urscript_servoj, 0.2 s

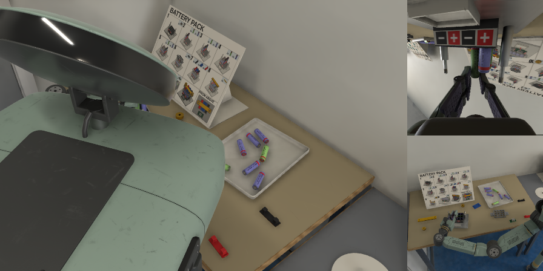R joints -72 60 47 56 53 99 77, 742 297 100, 43 -90 -8, 90 44 -3, 17. Torso joints 618. Base. Camera -229 -298 925, 70 25 -67, 33 -94 0
servoj([-1.2545, 1.0407, 0.8195, 0.9699, 0.9259, 1.7250, 1.3461])
rq_move(220)
set_torso([0.618])
set_base([0.000, 0.000, 0.0000])

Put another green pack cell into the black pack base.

servoj([-1.2532, 1.0361, 0.8215, 0.9631, 0.9290, 1.7268, 1.3562])
rq_move(255)
set_base([0.000, 0.000, -0.0001])
